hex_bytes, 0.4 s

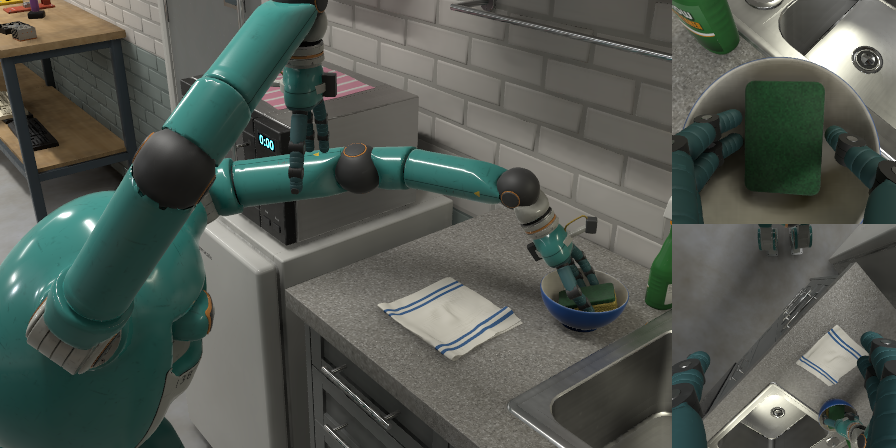R -52 439 1043, 0 100 0, 17 0 99, 126, tips 0 -75 146, 12 74 147, -12 74 147. L 424 747 1149, 55 82 -16, -26 -1 -97, 72, tips 0 45 146, 12 -44 147, -12 -44 147. Camera 805, -1 46 89, 100 2 0

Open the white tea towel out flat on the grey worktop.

84380564280F7CF80200080080080080080080080080080093480563D81383180F6F6800800800800800800800800800
